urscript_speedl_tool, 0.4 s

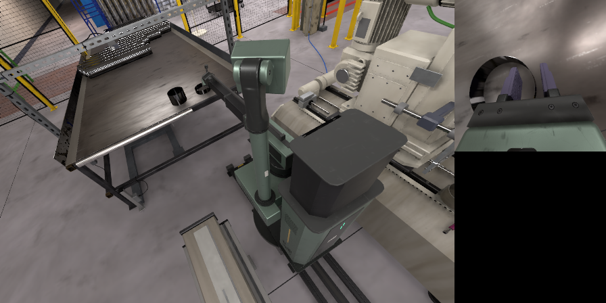R -308 773 1407, -19 62 76, 97 0 24, 36. Base. Camera 1525, -15 75 64, 98 19 0

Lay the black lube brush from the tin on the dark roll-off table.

speedl(in_tool([0.033, 0.048, -0.088, -0.05, 0.50, 0.04]), a=5)
rq_move(158)
set_base([0.000, 0.000, 0.000])
